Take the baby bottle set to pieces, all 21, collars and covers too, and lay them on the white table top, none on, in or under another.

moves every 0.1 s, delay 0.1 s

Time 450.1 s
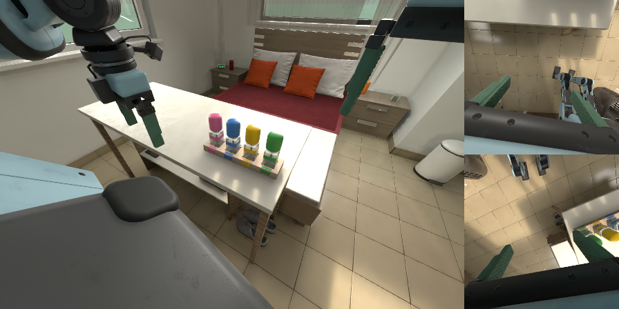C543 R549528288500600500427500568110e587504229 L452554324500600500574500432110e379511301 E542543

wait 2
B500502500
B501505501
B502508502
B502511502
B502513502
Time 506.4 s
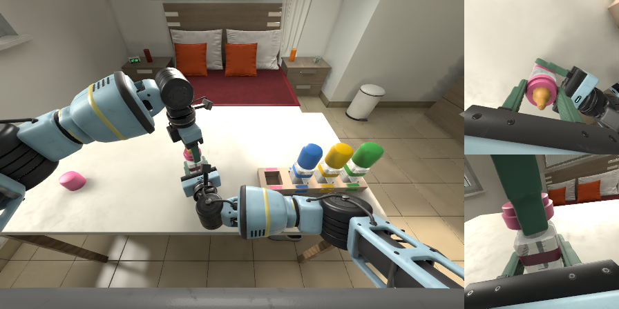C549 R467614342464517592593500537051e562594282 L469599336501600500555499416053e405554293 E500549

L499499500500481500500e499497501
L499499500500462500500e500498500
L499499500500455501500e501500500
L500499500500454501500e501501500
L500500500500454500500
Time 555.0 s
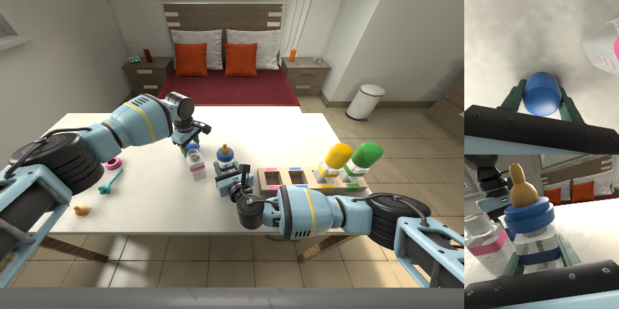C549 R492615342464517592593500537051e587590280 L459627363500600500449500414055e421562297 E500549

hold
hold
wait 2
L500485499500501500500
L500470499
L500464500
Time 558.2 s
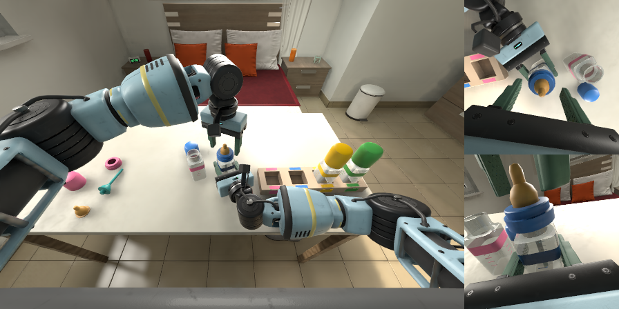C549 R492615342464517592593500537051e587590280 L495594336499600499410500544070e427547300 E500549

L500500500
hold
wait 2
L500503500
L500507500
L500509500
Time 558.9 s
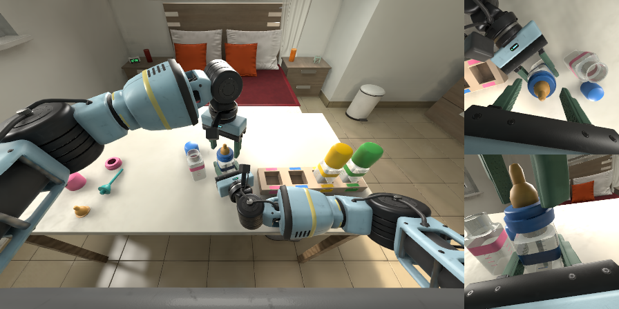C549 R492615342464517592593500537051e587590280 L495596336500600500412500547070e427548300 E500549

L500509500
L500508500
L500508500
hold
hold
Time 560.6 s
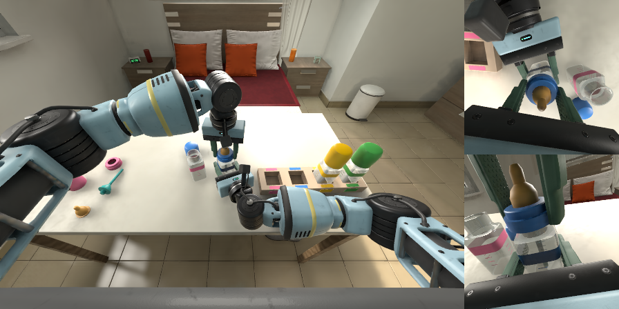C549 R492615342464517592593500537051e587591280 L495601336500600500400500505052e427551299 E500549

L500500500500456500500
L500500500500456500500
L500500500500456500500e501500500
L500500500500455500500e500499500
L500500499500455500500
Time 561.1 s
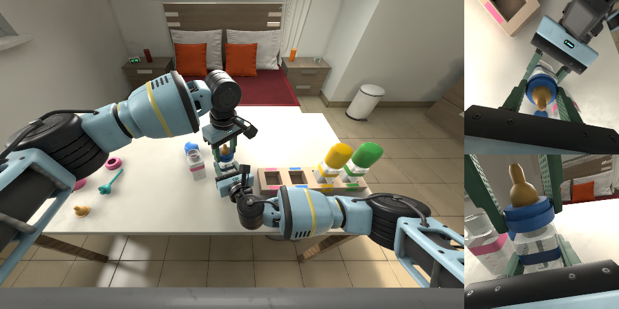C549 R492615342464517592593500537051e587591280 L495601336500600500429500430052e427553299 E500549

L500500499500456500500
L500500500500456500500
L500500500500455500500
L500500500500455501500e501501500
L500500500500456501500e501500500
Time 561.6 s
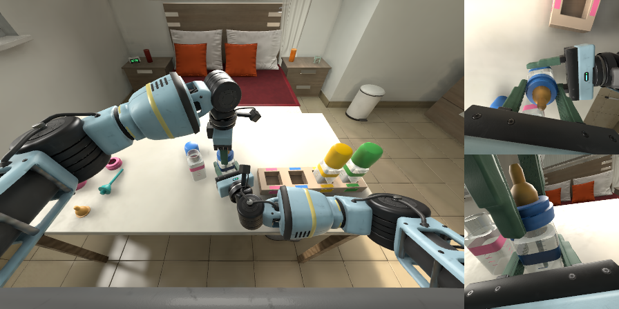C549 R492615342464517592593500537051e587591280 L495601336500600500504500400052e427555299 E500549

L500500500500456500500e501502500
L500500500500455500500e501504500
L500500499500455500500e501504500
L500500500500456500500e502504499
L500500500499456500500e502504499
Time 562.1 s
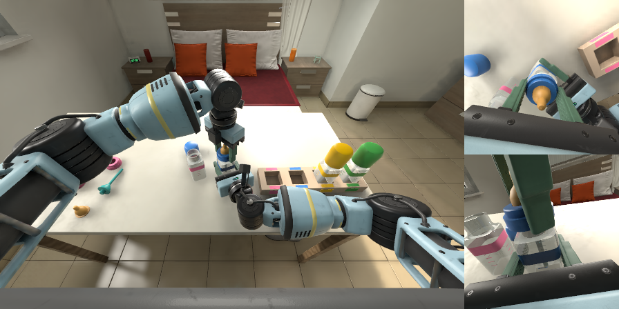C549 R492615342464517592593500537051e587590280 L495600335500600500577500436052e427555299 E500549

L500501500499455500500e502504500
L500501499500455500500e502504500
L500500500500456500500e502504499
L500500500500456500500e502505499
L500501500500455500500e502505500
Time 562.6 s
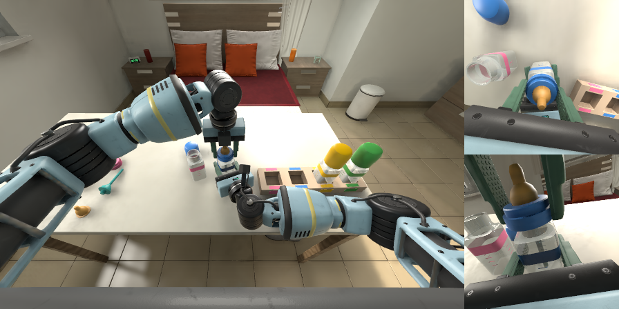C549 R492615342464517592593500537051e587591280 L495601336500600500599500514052e428558299 E500549

L500500499500455500500
L500500499500456500500
L500500500500456500500e500499500
L500501500499456500500e499493501
L500501500499458500500e499497501
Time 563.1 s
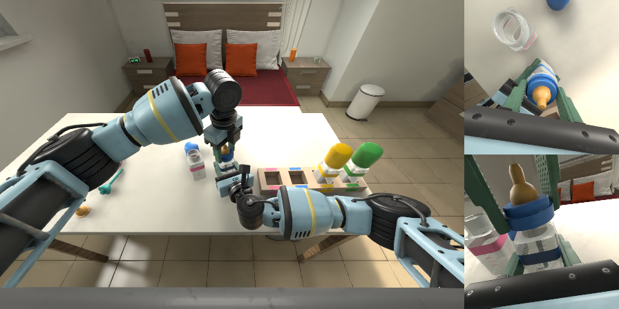C549 R492615342464517592593500537051e587591280 L495600336500600500556500583052e429560298 E500549

L500501499500474500500
L500501499500491500500
hold
hold
L500501500500500500514
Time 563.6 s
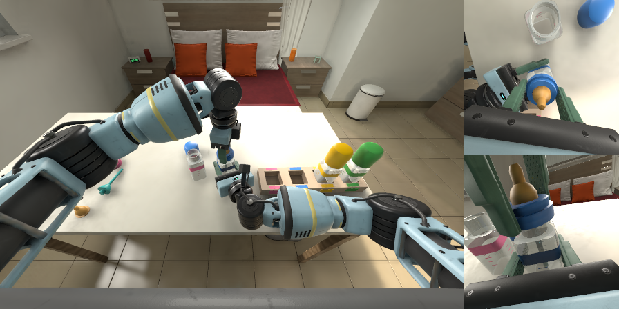C549 R492615342464517592593500537051e587590280 L495600336500600500520500598052e428559298 E500549

hold
L500500500
hold
L500500500500512500500
L500500500500532500500
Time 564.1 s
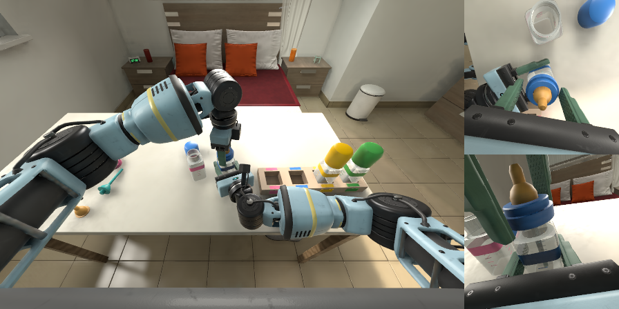C549 R492615342464517592593500537051e587590280 L495600335500600500520500598066e428559298 E500549

L500499500500546500500
L500500500500551500500e499492501
L500500500500552500500
L500500500500551500500
L500501500499551500500
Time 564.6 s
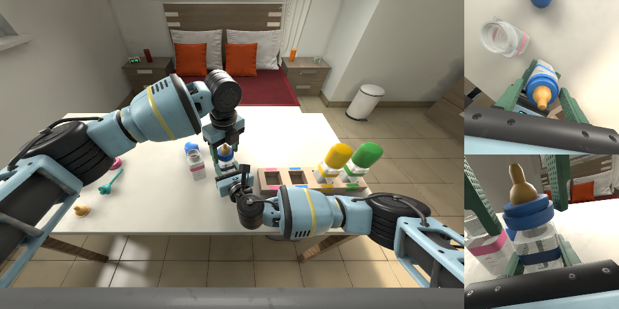C549 R492615342464517592593500537051e587590280 L495600336500600500584500555066e428557299 E500549

L500500500500551500500
L500499500500551500500e499493501
L500500500500552500500e499492501
L500500500500551500500
L500500500500551500500
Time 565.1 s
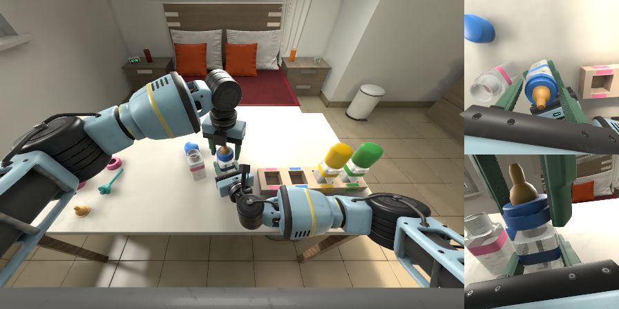C549 R492615342464517592593500537051e587591280 L495601335500600500593500463066e427554299 E500549

L500500500500551500500
L500500500500551500500
L500500500500552500500e499494501
L500500500500552500500e499493501
L500500500500551500500
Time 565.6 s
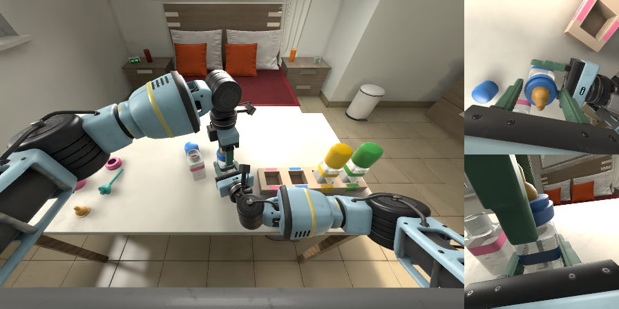C549 R492615342464517592593500537051e587590280 L495600335500600500523500403066e427552299 E500549

L500500500500551500500
L500500500500551500500
L500500500500552500500
L500500500500552500500e499495500
L500500500500551500500e499494500
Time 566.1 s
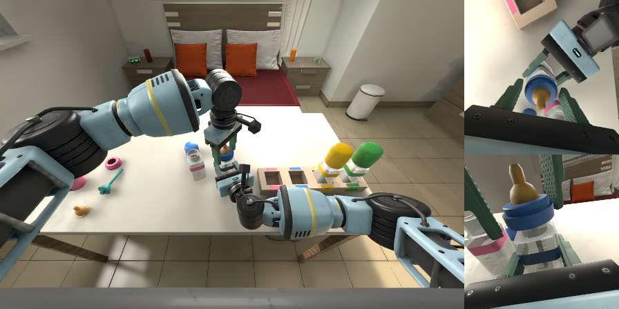C549 R492615342464517592593500537051e587590280 L495600335500600500433500426066e427551299 E500549

L499499500500551500500e499496500
L500500500500551500500e499498500
L500500501500551500500e499498500
L500500500500552500500e500498500
L500500500500540500500e499498500
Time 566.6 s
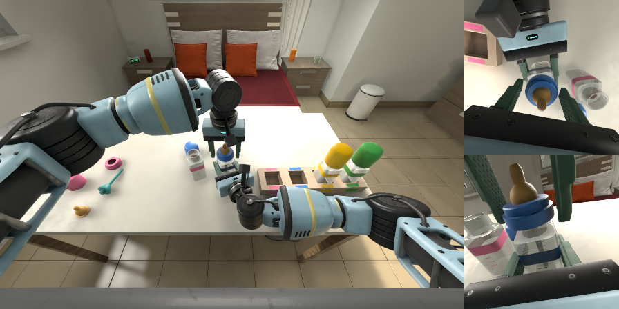C549 R492615342464517592593500537051e587590280 L495600336499600500401499512066e427549300 E500549

L500501500500519500500
hold
hold
L500499500500500500478
hold
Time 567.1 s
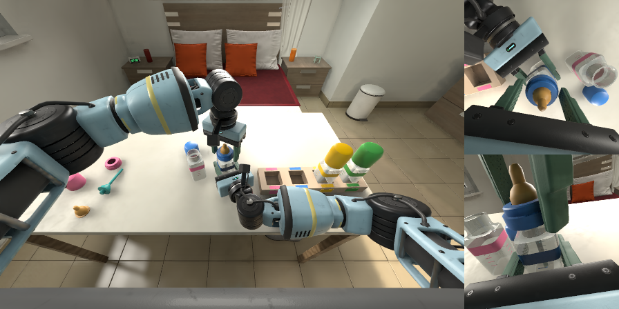C549 R492615342464517592593500537051e587590280 L495600335499600500412499547066e427549300 E500549

hold
hold
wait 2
L500499500500481499500
L500499500500463499500
L500499500500456500500
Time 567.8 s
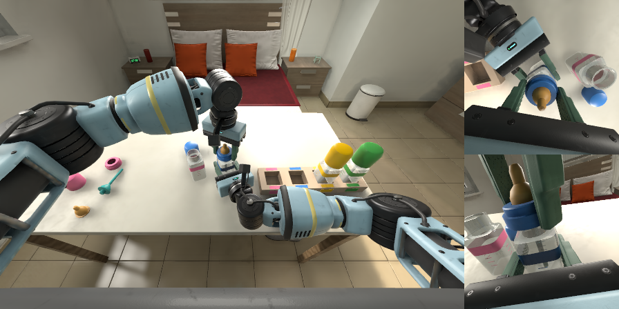C549 R492615342464517592593500537051e587590280 L495600335500600500407500537054e427549300 E500549

L501499500500456500500e501500500
L501499500500456500500e500499500
L500498500500455500500
L500498500500455500500
L500498500500456500500
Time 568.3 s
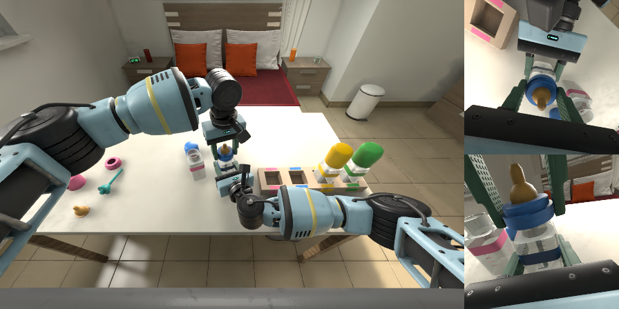C549 R492614342464517592593500537051e587590280 L495600335500600500410500457054e427550299 E500549

L500499500500456500500e500500500
L500499500500455500500e500499500
L500499500500455500500
L500499500500456500500
L500499500500456501500
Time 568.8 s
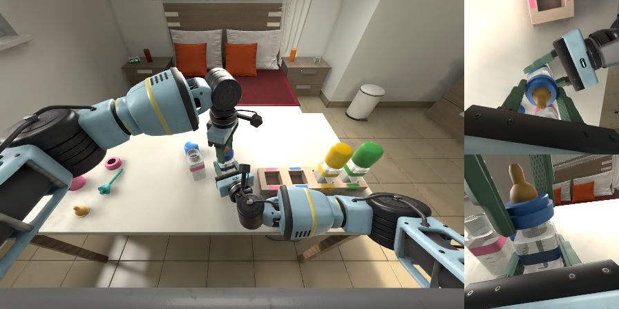C549 R492614342464517592593500537051e587590280 L495600336500600500471500404054e427551299 E500549

L500499500500455501500
L500499499500455500500e500500500
L499499499500456500500e499499500
L499499500500456500500
L500499500500455500500
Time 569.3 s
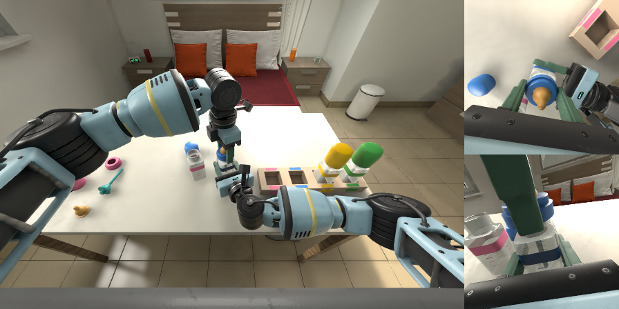C549 R492615342464517592593500537051e587591280 L495600336500600500551500414054e427552299 E500549

L500499500500455501500
L500499499500456501500e501500500
L500499499500456500500
L500499499500455500500
L500499499499455500500
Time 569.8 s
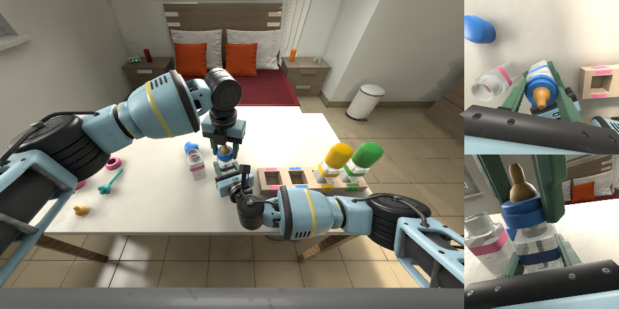C549 R492615342464516592593500537051e587591280 L495600336500600501598500480054e427554299 E500549

L500499500499456500500
L500499500499456500500e502500500
L500499499500456500500
L500499499500456501500
L500500499499455500500
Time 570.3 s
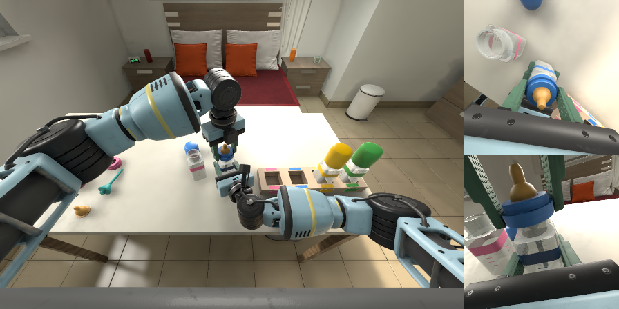C549 R492615342464517592593500537051e587591280 L495600336500600501580499559054e428556299 E500549

L500499499499455500500
L500499499499458500500e502501500
L501500500500474500500e501499501
L501500500500491500500
hold
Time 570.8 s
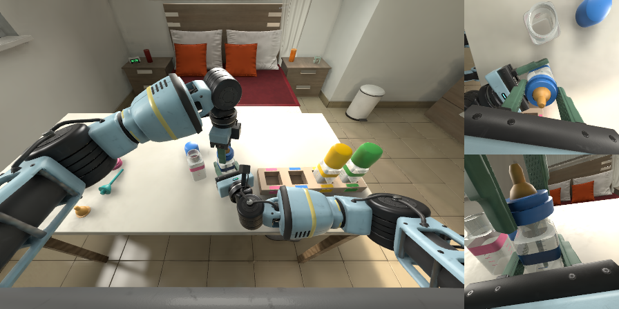C549 R492615342464517592593500537052e587591280 L495599336500600500521500598054e428558299 E500549

hold
hold
L500497499
L500495499
L500494500
L500494501
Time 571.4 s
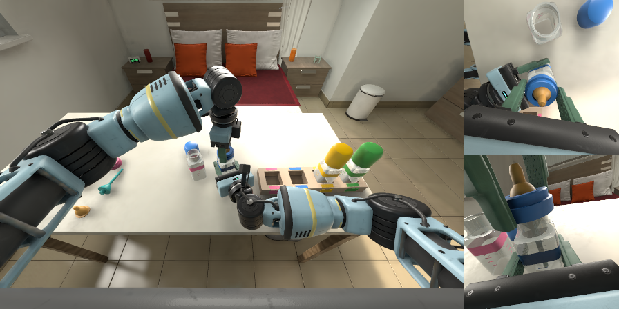C549 R492615342464517592593500537051e587590280 L495598335500600500520500598054e428557299 E500549

L500494501
L500494500
L500494500
L500494500
L500495500
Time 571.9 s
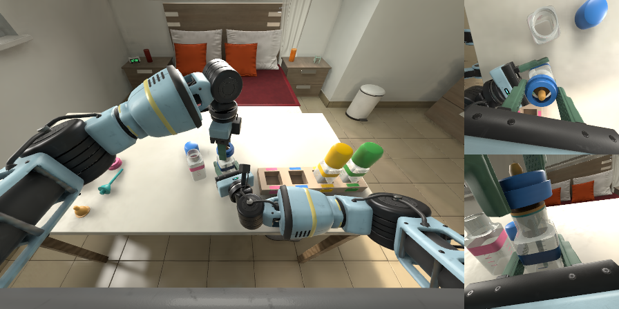C549 R492615342464517592593500537051e587590280 L495595335500600500520500598054e429556299 E500549

L500494500
L500494500
L500495500
L499497500
hold
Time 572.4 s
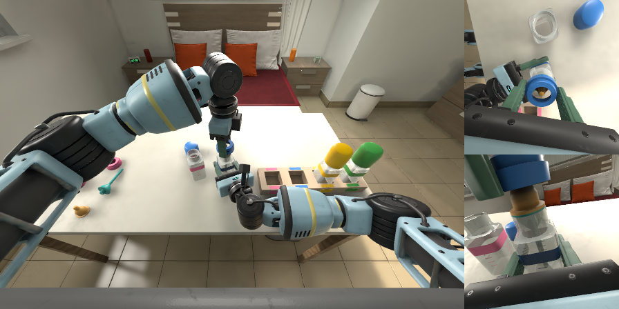C549 R492615342464517592593500537051e587590280 L495592335500600500520500598054e429554299 E500549

hold
hold
L500487500e499483501
L498475501e496469502
L485476504e485471500
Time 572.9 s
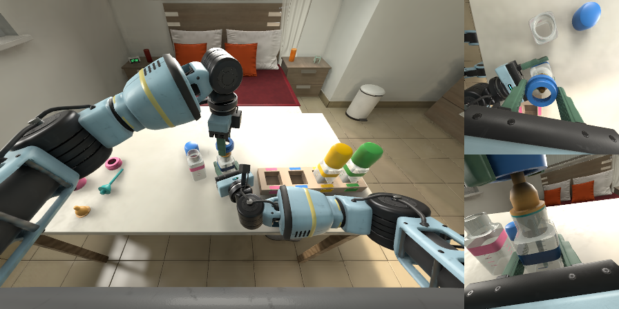C549 R492615342464517592593500537051e587591280 L495588336500600500520500598054e429552300 E500549

L469490506e474487497
L459496509
L455502509
L454504509
L454504509
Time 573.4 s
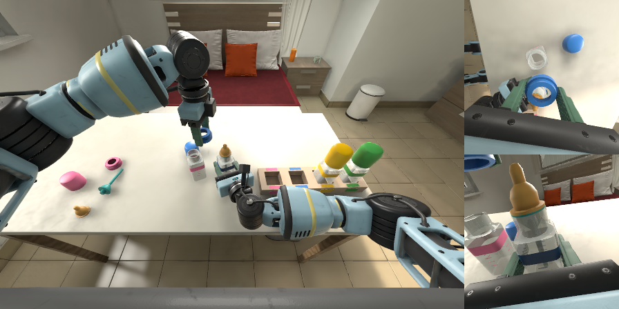C549 R492615342464517592593500537051e587590280 L476584340500600500520500598054e415545298 E500549

L454505509
L454507510e471501488
L455509510e474501488
L456512510e477504488
L458516510e479506488
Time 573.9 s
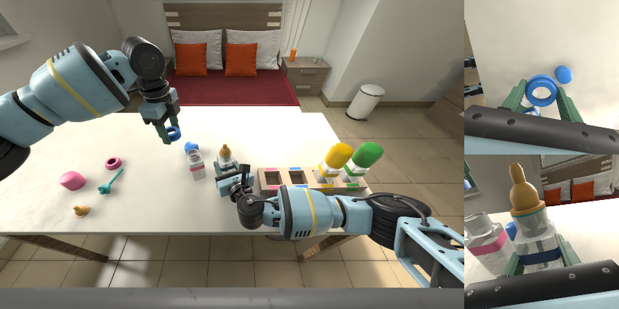C549 R492615342464517592593500537051e587591280 L451588345500600500520500598054e399546292 E500549

L459520510
L461522510
L462523510
L461525509
L461524508
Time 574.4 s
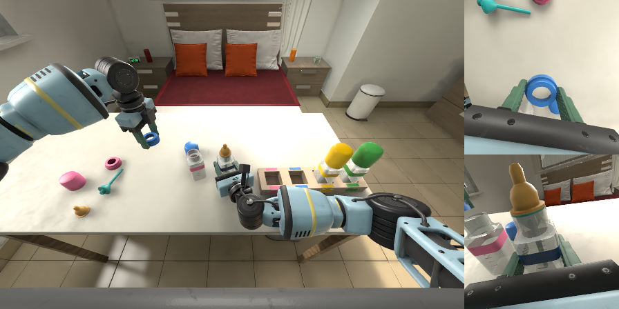C549 R492615342464517592593500537051e587590280 L430599351500600500520500598054e390551286 E500549

L462524508
L463524509
L467527508
L472529507
L483531504
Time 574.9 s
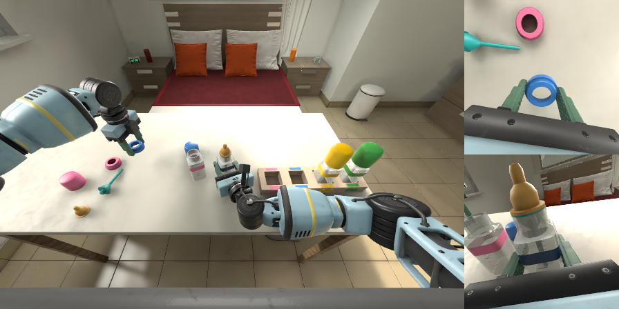C549 R492615342464517592593500537051e587590280 L410613355500600499520501598054e386556282 E500549

L494530502
L500523500
L501516500
L500509500
hold
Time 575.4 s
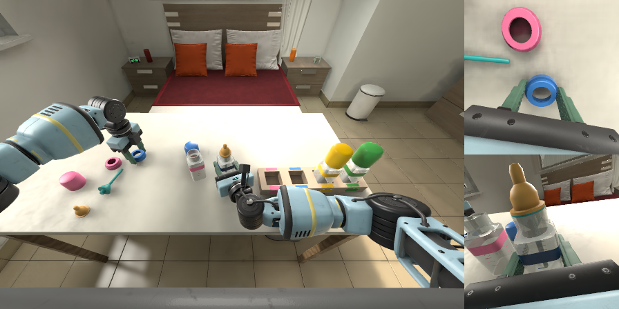C549 R492615342464517592593500537051e587590280 L407626356500600500520500598054e387562282 E500549

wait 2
L501500500
L501502500
L501503500
L500503500
L500503500
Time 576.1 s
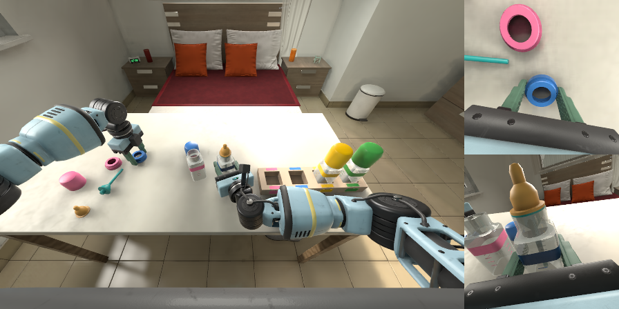C549 R492615342464517592593500537051e587590280 L408627356500600500520500598054e388563282 E500549

L500503499
L500504499
L500500500
hold
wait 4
L500500500500500500514
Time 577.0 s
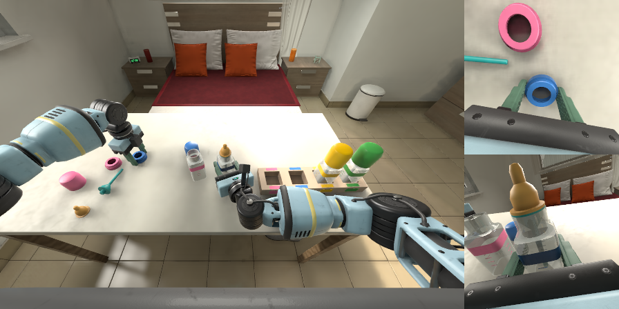C549 R492615342464517592593500537051e587590280 L408628356500600500520500598054e388563282 E500549

L500500499
hold
hold
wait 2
L500480500
L503460500500500500503
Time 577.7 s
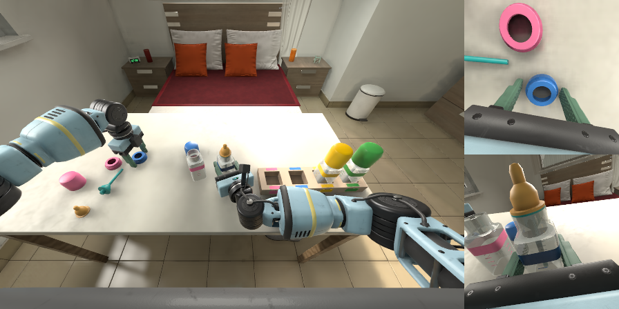C549 R492615342464517592593500537051e587590280 L408628355500600500520500598068e388563282 E500549

L512453498
L523461494500500500492
L532468493
L538473492500500500496e506489507
L541476491e509489508
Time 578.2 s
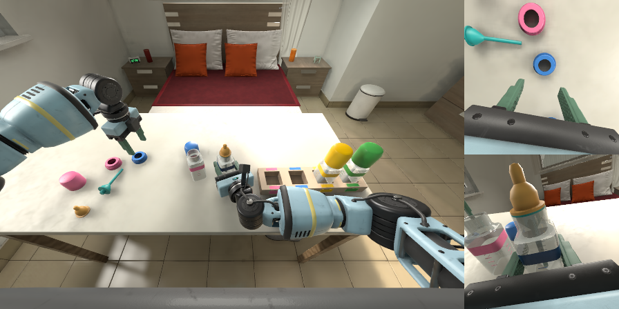C549 R492615342464517592593500537051e587590280 L416607354500600501520499598063e386556282 E500549

L541476490499500500497e511491509
L541476490e513492510
L541478490500500500497
L542477491
L543481490
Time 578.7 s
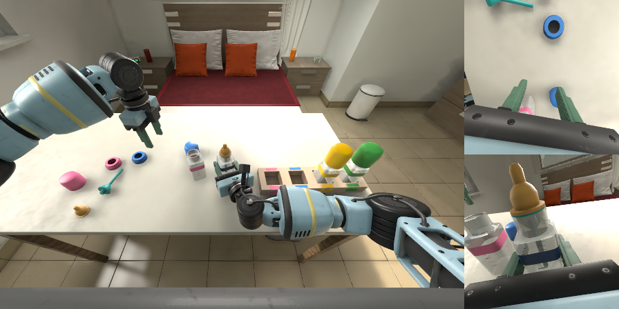C549 R492615342464517592593500537051e587590280 L439594348500600501520499598053e392551287 E500549

L544483490
L545487489499500500496
L547491489e526492513
L547493490e526484512
L547494491e528486510
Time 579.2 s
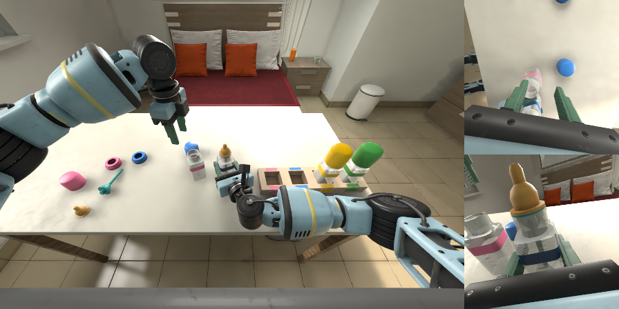C549 R492615342464517592593500537051e587590280 L463585342500600500520500598049e405548294 E500549

L547494491e532492509
L548497490e534496509
L546499490500500500497
L537507492500500500507
L525516496
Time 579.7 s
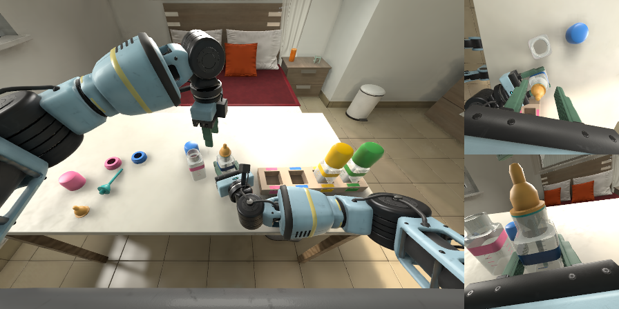C549 R492614342464517592593500537051e587590280 L488583336499600500520501598049e423543299 E500549

L512524498
L503524499
L500520500
L499516500
L500508501
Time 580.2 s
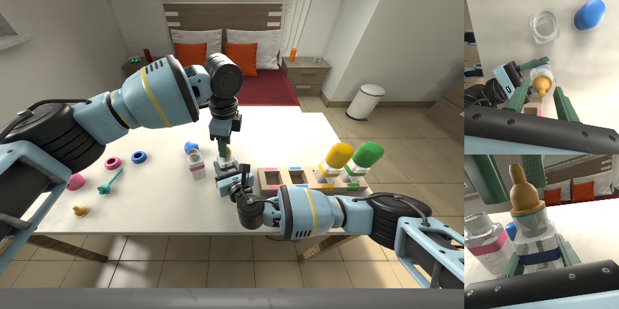C549 R492614342464517592593500537051e587590280 L495593335500600500520500598046e428549300 E500549

hold
L500500500
L500500499500500500477
hold
hold
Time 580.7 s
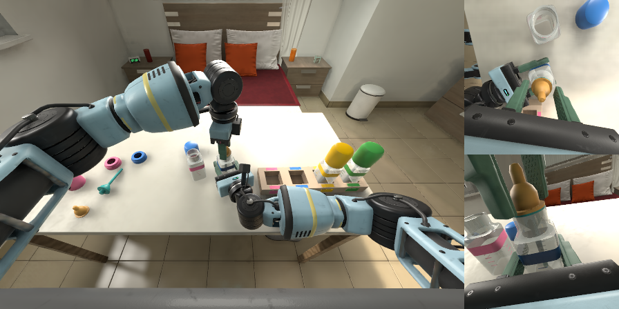C549 R492614342464517592593500537051e587590280 L495596335500600500520500598042e427550299 E500549

hold
hold
L500500500500500500495
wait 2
L500499500
L499496500
L499494500
L499494501
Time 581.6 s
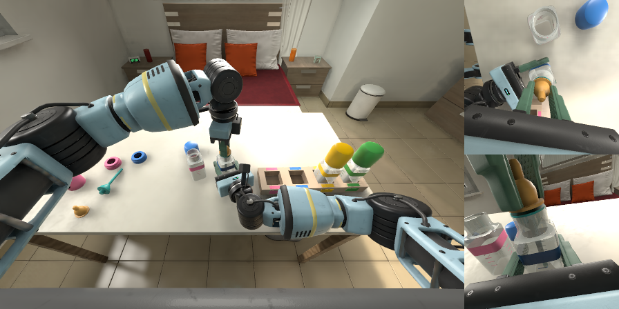C549 R492614342464517592593500537051e587590280 L495595335500600500520500598027e427550299 E500549

L500495501
L501495500
L500495500
L500495500
L500495500
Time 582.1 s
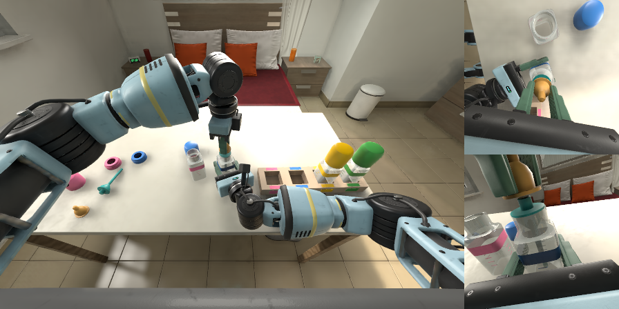C549 R492614342464517592593500537051e587590280 L495592335500600500520500598027e428548300 E500549

L500494500
L500495500
hold
hold
hold
L480498495e478497496
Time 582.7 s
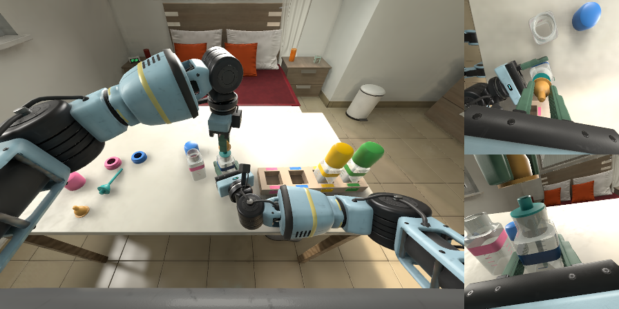C549 R492614342464517592593500537051e587590280 L495590335500600500520500598027e428547300 E500549

L460497490e458498492
L451497488500500499500e452501489
L453499488e455503487
L454498488
L454501486
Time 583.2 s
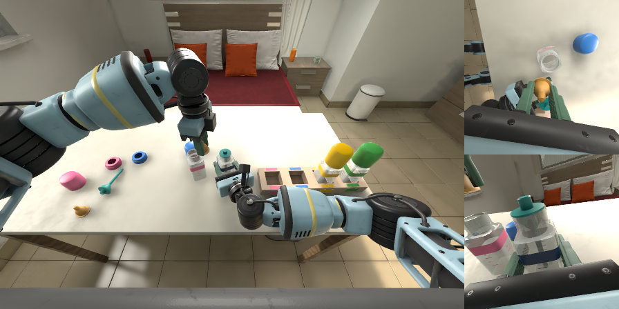C549 R492615342464517592593500537051e587590280 L476589331501600501520499598027e409548296 E500549

L455504484
L456508483
L456509482
L457511481e463502471
L458512481e465501468
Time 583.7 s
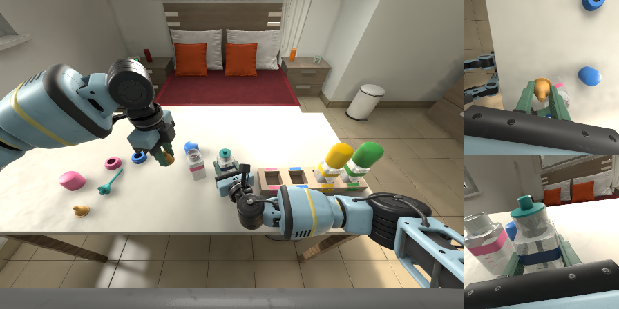C549 R492615342464517592593500537051e587590280 L452591323500600500520500598027e386550283 E500549

L458515481e467502466
L458517481
L459520481
L460519482
L459519483
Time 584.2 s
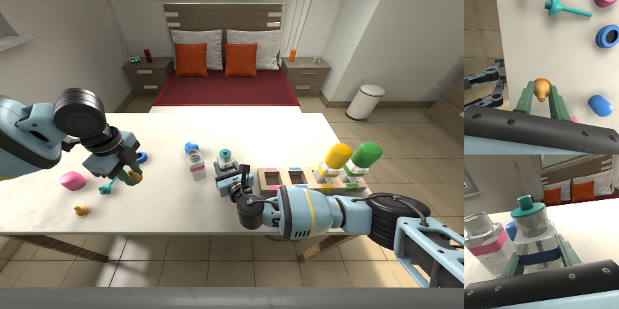C549 R492615342464517592593500537051e587591280 L429601313500600500520500598027e369552265 E500549

L459519482
L461520482
L464523483
L469525485
L481528491
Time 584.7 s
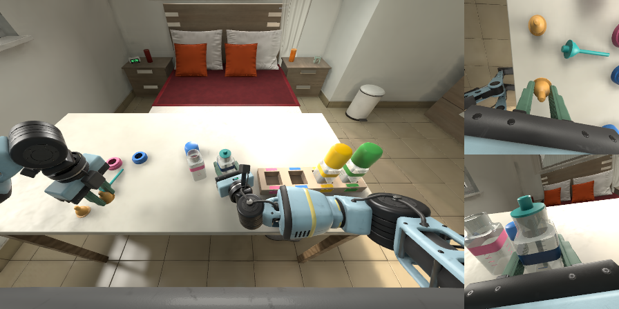C549 R492615342464517592593500537051e587591280 L408612303500600500520500598027e358552245 E500549

L494529497
L500525500
L501517500
L500509500
L500503500
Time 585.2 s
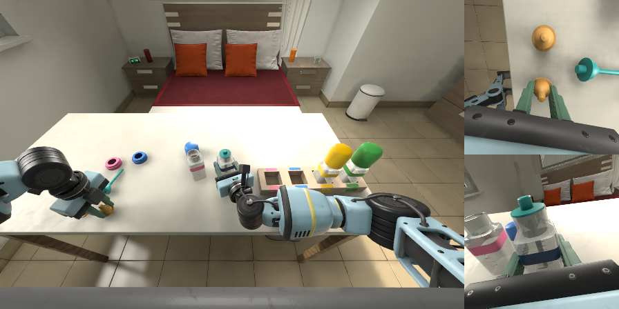C549 R492615342464517592593500537051e587591280 L403625301500600500520500598027e357554241 E500549

hold
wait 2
L500501500
L500502500
L500503500
L500504500
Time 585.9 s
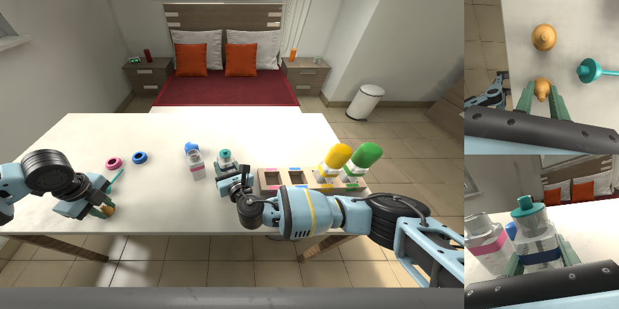C549 R492615342464517592593500537051e587591280 L403626301500600500520500598027e357554241 E500549

L500504500
L501503500
L500500500
hold
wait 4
L500500500500500500517
